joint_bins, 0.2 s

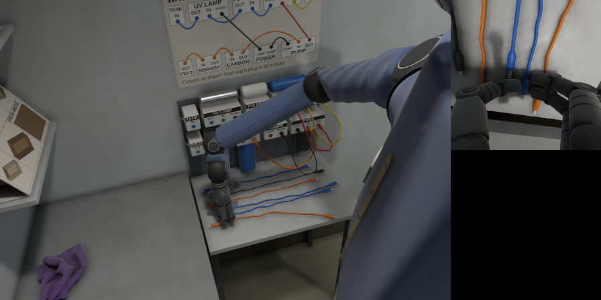R joints 48 50 -78 79 -63 -21 -24, 692 -441 732, -1 0 -100, -71 70 1, 17, tips 0 -20 159, 15 19 160, -15 19 160. Torso joints 933. Base. Camera 152 473 1883, 38 -70 -61, -91 -41 -9

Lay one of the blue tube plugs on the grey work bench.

127 127 127 125 131 128 126 28 128 128 128 128 128 128 128 128 128 128 128 128 128
